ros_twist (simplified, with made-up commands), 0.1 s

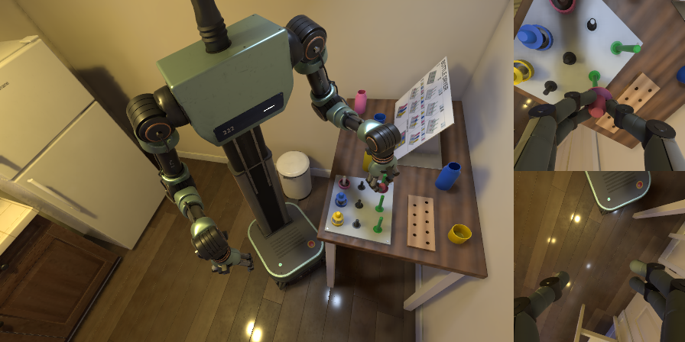R 331 -272 157, 0 0 -100, 34 94 0, 72, tips 0 -45 146, 12 44 146, -12 44 146. L 373 315 182, 10 10 -99, 22 97 12, 11, tips 0 15 145, 12 -11 146, -12 -15 147. Base. Camera 687 -161 994, -62 14 -77, 47 85 -23

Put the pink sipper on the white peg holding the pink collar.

right_twist: {linear: {x: 0.000, y: 0.000, z: 0.000}, angular: {x: 0.00, y: 0.00, z: 0.00}}
right_gripper: {position: 0.073}
right_thumb: {thumb_x: 0.000, thumb_y: 0.000, thumb_z: 0.000}
right_index: {index_x: 0.000, index_y: 0.000, index_z: 0.000}
right_middle: {middle_x: 0.000, middle_y: 0.000, middle_z: 0.000}
left_twist: {linear: {x: -0.133, y: -0.019, z: -0.031}, angular: {x: -0.12, y: 0.00, z: 0.50}}
left_gripper: {position: 0.000}
left_thumb: {thumb_x: 0.000, thumb_y: 0.000, thumb_z: 0.000}
left_index: {index_x: 0.000, index_y: 0.000, index_z: 0.000}
left_middle: {middle_x: 0.000, middle_y: 0.000, middle_z: 0.000}
cmd_vel: {linear: {x: 0.000, y: 0.000}, angular: {z: 0.00}}
